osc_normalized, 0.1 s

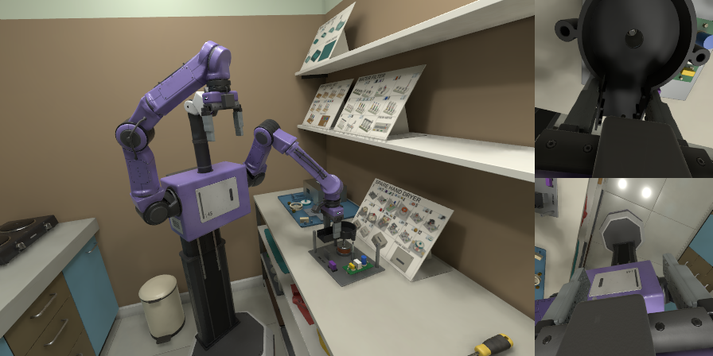R 351 -74 598, 0 0 -100, 0 -100 0, 94. L 482 307 135, 0 0 -100, 91 -41 0, 57. Base. Camera 975 -497 682, -70 65 -30, 70 71 -8

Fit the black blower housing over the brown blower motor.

[0.000, 0.000, 0.000, 0.000, 0.000, 0.000, -1.00, -0.007, 0.004, -0.025, 0.001, -0.013, 0.000, 0.00, 0.000, 0.000, 0.000]
